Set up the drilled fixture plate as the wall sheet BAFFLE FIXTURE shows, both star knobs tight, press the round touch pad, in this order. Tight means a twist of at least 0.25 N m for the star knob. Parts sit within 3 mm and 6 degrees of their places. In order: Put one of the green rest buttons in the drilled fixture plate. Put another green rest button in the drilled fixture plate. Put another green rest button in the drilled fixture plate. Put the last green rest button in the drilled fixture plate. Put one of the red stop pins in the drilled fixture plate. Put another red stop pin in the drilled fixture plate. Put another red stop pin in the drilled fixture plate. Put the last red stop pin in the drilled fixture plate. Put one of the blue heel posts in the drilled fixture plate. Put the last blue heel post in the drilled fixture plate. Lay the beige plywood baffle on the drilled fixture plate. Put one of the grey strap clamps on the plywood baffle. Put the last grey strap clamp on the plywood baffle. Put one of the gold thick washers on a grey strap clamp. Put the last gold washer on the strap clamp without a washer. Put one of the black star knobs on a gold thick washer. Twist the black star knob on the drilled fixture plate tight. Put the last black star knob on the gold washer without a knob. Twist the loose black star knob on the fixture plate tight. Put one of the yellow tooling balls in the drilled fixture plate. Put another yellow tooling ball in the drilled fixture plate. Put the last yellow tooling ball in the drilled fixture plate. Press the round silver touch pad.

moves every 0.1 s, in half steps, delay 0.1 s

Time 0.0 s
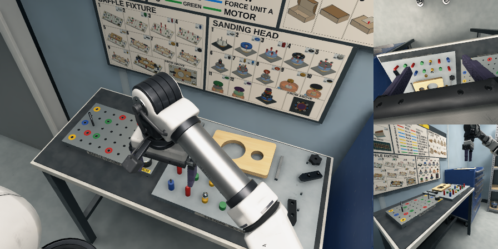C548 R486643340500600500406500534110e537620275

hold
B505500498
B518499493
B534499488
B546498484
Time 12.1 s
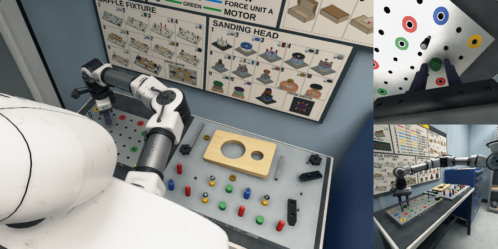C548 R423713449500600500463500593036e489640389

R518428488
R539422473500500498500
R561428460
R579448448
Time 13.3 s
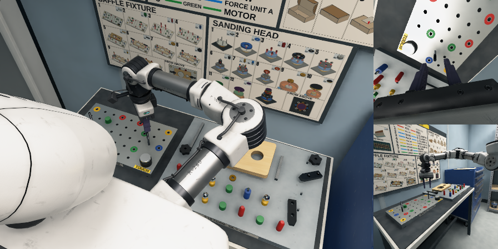C548 R466691419501600501463499593036e530623359

R594502433
R594504435
R594504437
R594504437
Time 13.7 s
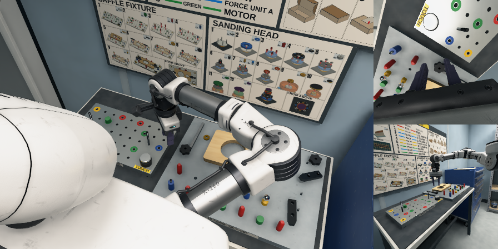C548 R486692405500600501463500593036e543622339

R594502435
R592500435
R592500437
R592502437
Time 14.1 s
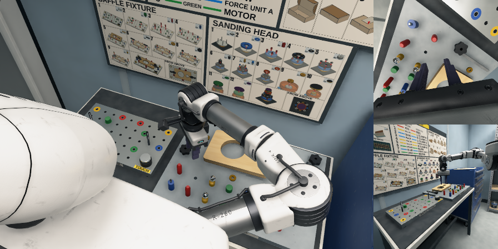C548 R503692393500600501463500593036e551623316

R592508437
R586518442
R577532448
R561544458
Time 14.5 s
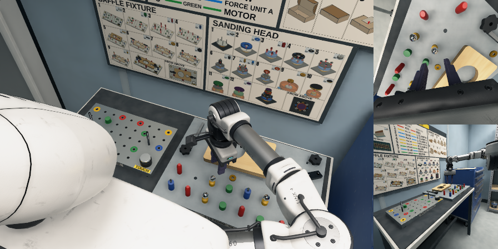C548 R524695379500600500463500593036e552626295

R543550471
R526550485
R512546496
R504534498
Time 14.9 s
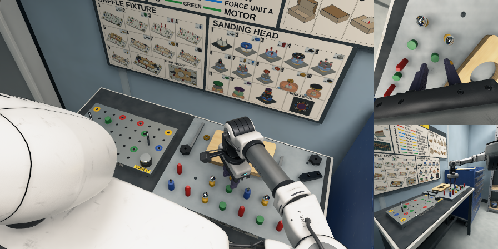C548 R532704373500600500463500593036e552631286

R500522500
R500510500
hold
R500500500
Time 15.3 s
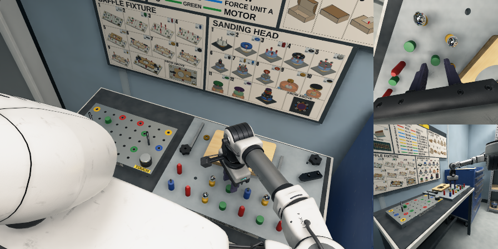C548 R532709373501600500463500593036e553634287

hold
R500504500
R498518500
R498532500
R498534500
R498526500
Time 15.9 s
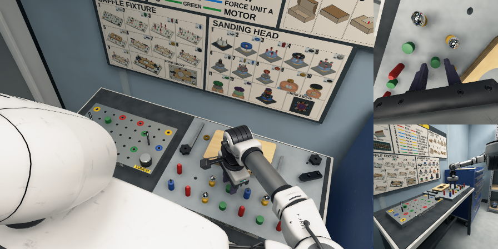C548 R532711373501600500463500593036e553635287

hold
hold
R500500500500500500473
hold
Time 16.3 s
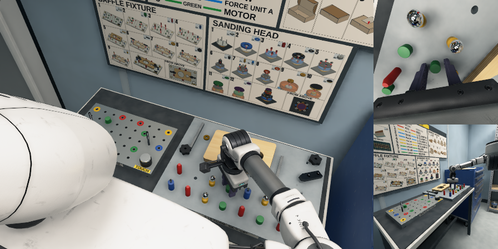C548 R532716373501600500463500593036e553637288

hold
hold
hold
hold
hold
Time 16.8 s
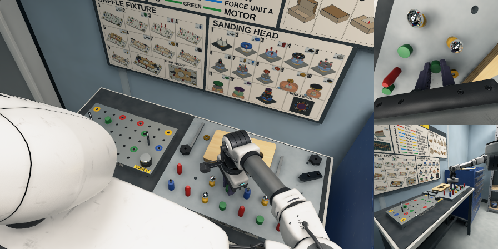C548 R532716373500600500463500593021e553637288

R500490500
R498474500
R496452500
R494432502
R474422515
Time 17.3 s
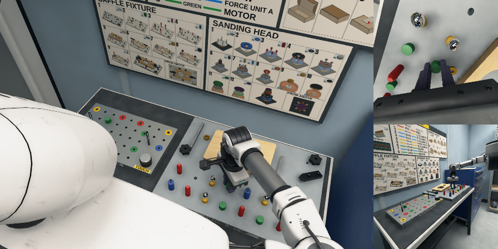C548 R532711373501600500463500593021e553634287

R449422527
R425440538
R411462542
R401480547
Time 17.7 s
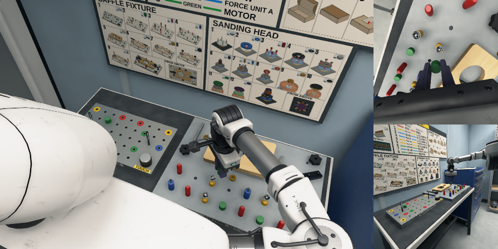C548 R524697377501600500463500593021e552626293

R397490547
R397496547
R399498549
R399498551
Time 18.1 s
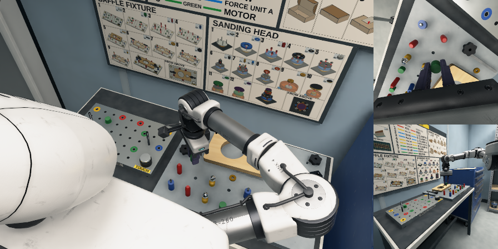C548 R504693387501600500463501593021e551622314

R397498551
R397498549
R399498549
R401500549
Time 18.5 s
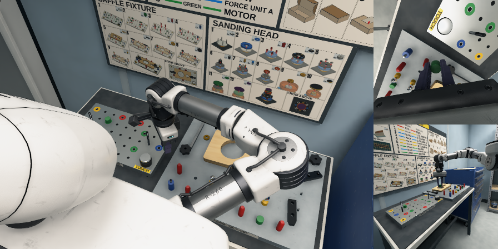C548 R480692399501600500463501593021e544621336

R399500549
R397500549
R397500549
R401500549
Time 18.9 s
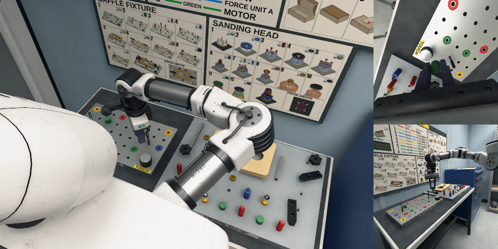C548 R461692408501600500463501593021e531621357

R403502551
R401504551
R401506549
R405514547
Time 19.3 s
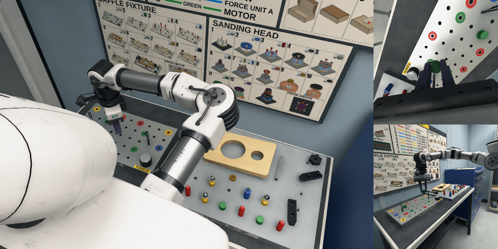C548 R438693419501600499463501593021e514623373

R411524544
R427538538
R445548527
R466552517
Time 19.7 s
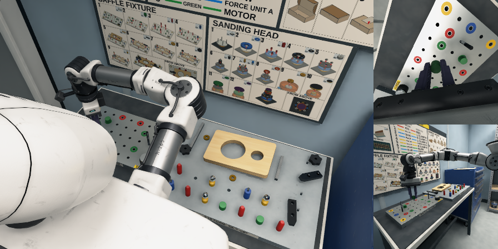C548 R421696428501600499463501593021e497627384

R482548508
R494538504
R500526500
R504514500
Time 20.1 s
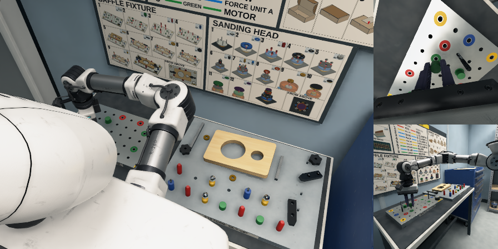C548 R414707431501600500463500593021e491633387

R502506500
hold
hold
hold
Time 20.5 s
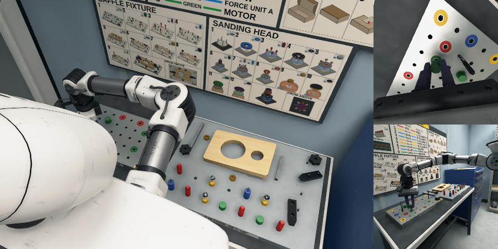C548 R414710431501600500463500593021e492634387

R502502500
R500504502
R500508502
R500510500
R500512498
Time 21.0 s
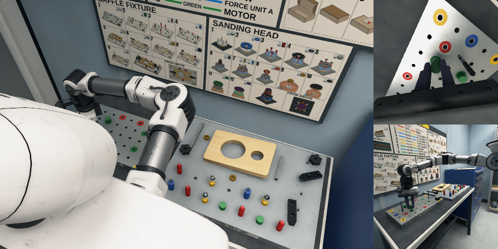C548 R414711431501600500463500593021e491635387

R500512498
R500512500
R502512500
R502512500
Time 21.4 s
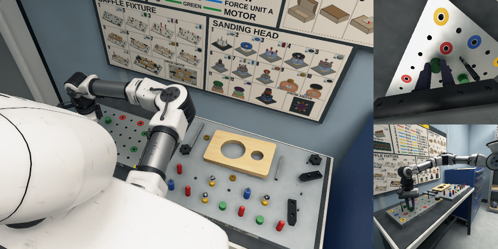C548 R414713431500600500463500593021e492636387

R502512500
R502508500
R502504500
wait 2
R500500500
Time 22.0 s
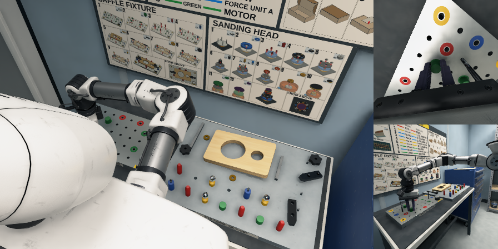C548 R415715431500600500463500593021e492637387

hold
hold
hold
R500500500500500500515
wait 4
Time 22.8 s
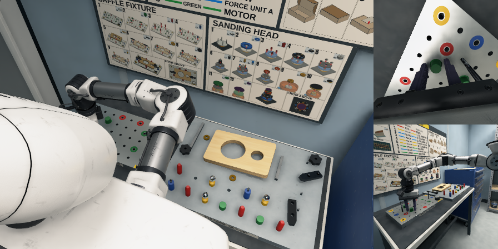C548 R415715431500600500463500593036e491637387

hold
R500496500
R502484500
R504468500
R512448496
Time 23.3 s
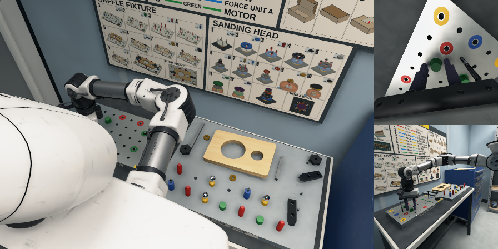C548 R415713431500600500463500593036e492636387

R524436485
R547434469
R569446454
R583464446
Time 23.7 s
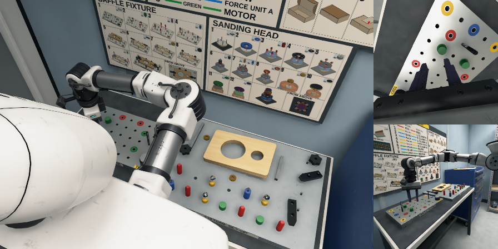C548 R422700426500600500463500593036e498629384

R588478442
R590490440
R590494440
R588498440
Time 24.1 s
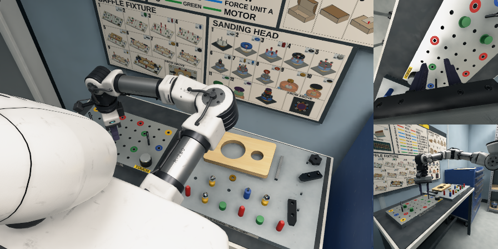C548 R438696416500600501463499593036e516623372

R588498442
R592500441
R594500441
R594502441
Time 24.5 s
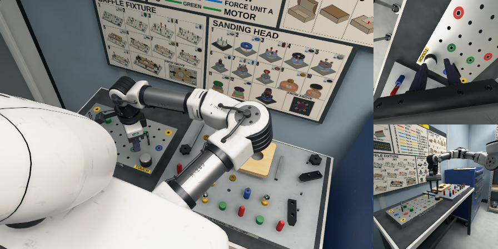C548 R459696402500600501463499593036e532621356

R592502441
R590504442
R590504442
R592502441
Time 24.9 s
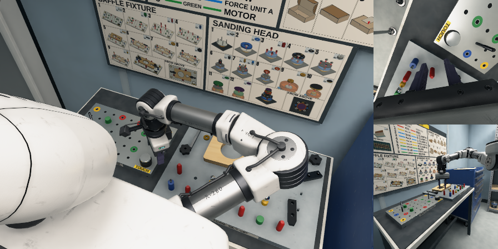C548 R478696389500600501463500593036e545621334

R594500441
R592498439
R590496438
R590500440
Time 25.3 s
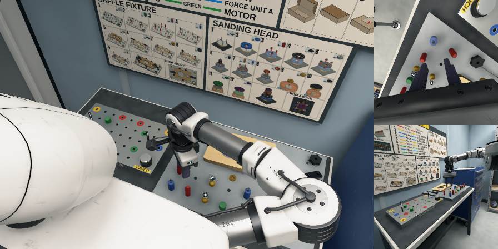C548 R498696377500600501463500593036e551622308

R588506442
R585514446
R577522450
R565532458
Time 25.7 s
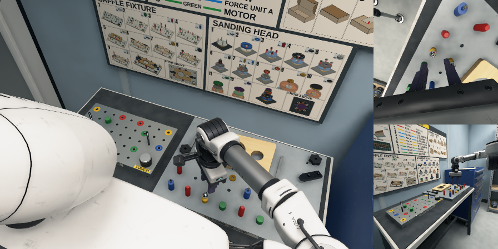C548 R516698365500600500463500593036e551625284

R549538469
R529540479
R514538490
R506530496
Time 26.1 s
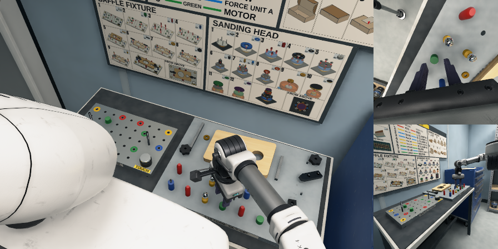C548 R525705359500600500463500593036e549630273

R502520500
R500510500
hold
hold
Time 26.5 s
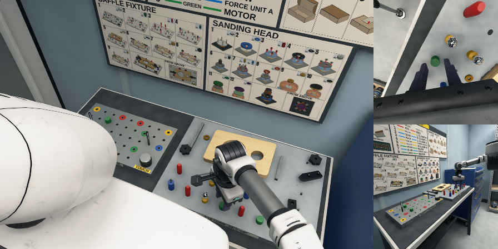C548 R525709358500600500463500593036e549632273

R502514500
R504530500
R502534500
R500528500
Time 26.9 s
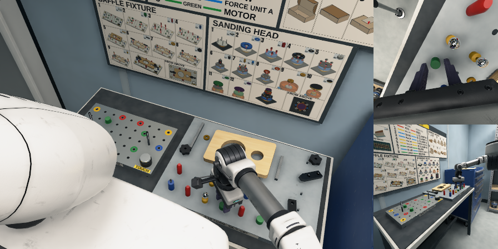C548 R526713358500600500463500593036e549634273

R500516498
hold
hold
R500500500500500500473
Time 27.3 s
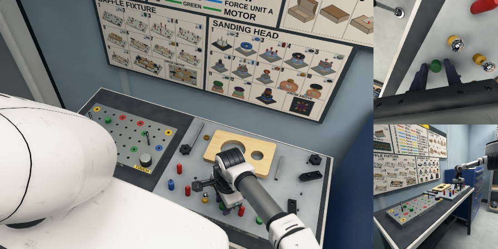C548 R526716358500600500463500593036e550635274

hold
hold
hold
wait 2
R500498500
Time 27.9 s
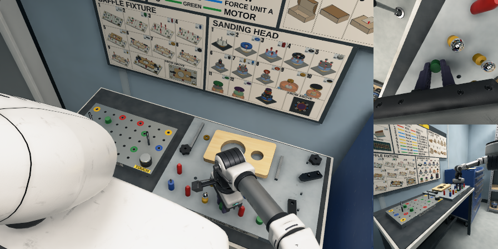C548 R526716358500600500463500593021e550635274

R500486500
R500470500
R500448500
R500432502
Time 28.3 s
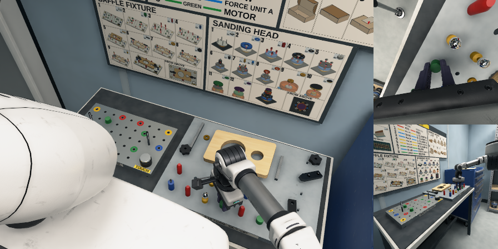C548 R526712358500600500463500593021e549634273

R492416510
R481408521
R461420541
R446442557
